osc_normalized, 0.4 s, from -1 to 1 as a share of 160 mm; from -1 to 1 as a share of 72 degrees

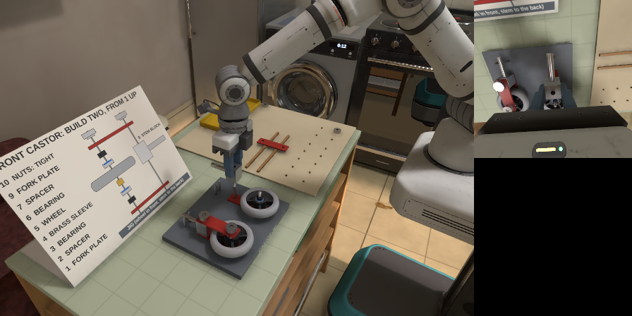R 503 431 921, 1 0 -100, 10 -100 0, 29. Camera 87 975 1453, 48 -65 -59, -81 -59 -1

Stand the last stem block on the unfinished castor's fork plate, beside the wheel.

[-0.012, -0.007, -0.040, 0.000, 0.000, 0.000, 0.67]
